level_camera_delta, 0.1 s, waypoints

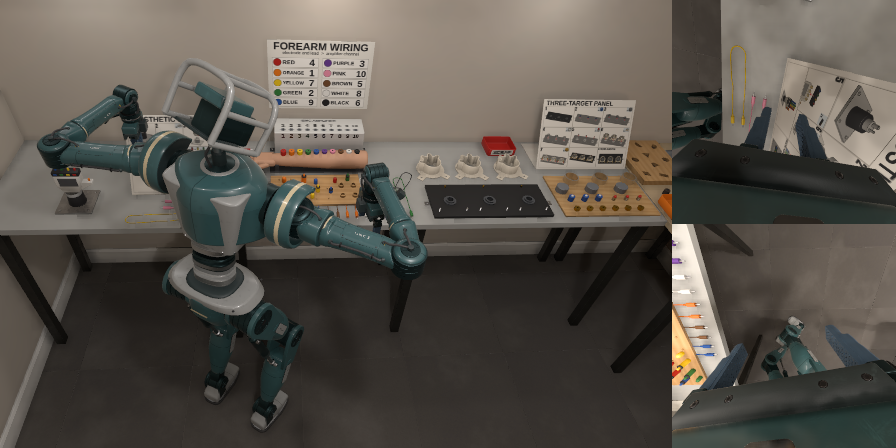R 171 1098 1101, 0 100 0, 29 0 -96, 110. L -637 1097 1442, 0 100 0, -8 0 100, 36. Base. Camera 2120, 4 71 71, 100 -6 0

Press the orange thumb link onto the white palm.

R500501499 L620500540500501499500 B500500500
